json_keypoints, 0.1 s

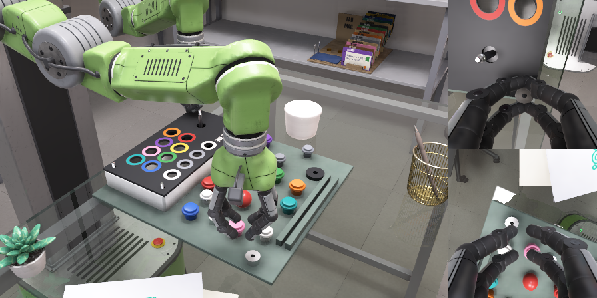R 653 -170 79, -2 0 -100, -91 -41 2, 10, tips 18 -13 146, 18 13 147, -18 13 147, -18 -13 146. L 339 127 76, 0 0 -100, -99 -11 0, 0, tips 19 5 147, 18 -3 145, -18 -2 144, -18 6 147. Base. Camera 912 -600 551, -47 69 -55, 84 55 -2
{"right": {"points": [655.5, -170.2, 198.6, 667.1, -163.9, 78.3, 639.8, -176.2, 78.8], "thumb": [18.4, -13.0, 146.4], "index": [18.4, 12.9, 146.7], "middle": [-18.4, 13.0, 146.5], "ring": [-18.4, -13.1, 146.4]}, "left": {"points": [339.3, 127.4, 195.5, 329.1, 126.2, 75.5, 349.0, 128.4, 75.5], "thumb": [18.9, 5.4, 146.8], "index": [18.4, -3.4, 145.0], "middle": [-18.4, -2.0, 144.0], "ring": [-18.4, 6.5, 147.3]}, "base": [0.0, 0.0, 0.000]}

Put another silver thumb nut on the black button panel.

{"right": {"points": [671.4, -173.0, 194.5, 685.1, -166.5, 74.6, 657.5, -178.7, 74.5], "thumb": [18.4, -13.2, 146.4], "index": [18.4, 12.5, 146.7], "middle": [-18.4, 13.3, 146.4], "ring": [-18.4, -13.2, 146.3]}, "left": {"points": [339.1, 127.7, 195.5, 328.8, 126.4, 75.5, 348.7, 128.6, 75.5], "thumb": [18.4, -22.4, 128.9], "index": [18.4, 30.6, 120.0], "middle": [-18.4, 30.9, 120.0], "ring": [-18.4, -32.2, 118.9]}, "base": [0.0, -0.1, 0.000]}
